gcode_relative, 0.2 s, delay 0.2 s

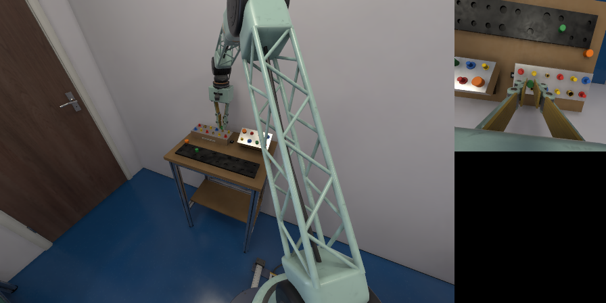R 925 -118 997, -1 1 -100, 71 71 -1, 19. Base. Head -21 39. Camera 60 179 1523, 72 -28 -63, -36 -93 0

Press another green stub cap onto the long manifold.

G91 G1 X4.8 Y-2.6 Z-9.7 A0.0 B0.0 C0.0 S16.6
